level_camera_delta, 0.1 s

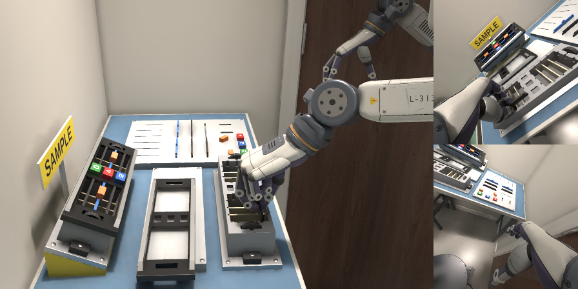R 360 332 1071, 9 98 -18, -97 13 20, 96, tips 15 -12 123, 21 106 124, 4 106 125, -13 107 122, -28 104 102. L 78 412 618, -2 100 1, 100 2 -3, 0, tips 15 -39 124, 24 -55 125, 6 -53 124, -10 -43 56, -22 -41 51. Base. Camera 470, 0 44 90, 100 -1 0

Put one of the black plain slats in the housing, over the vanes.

R500500500 L500502500t501488496i499505498m499507497r500500500l501501501 B500500500
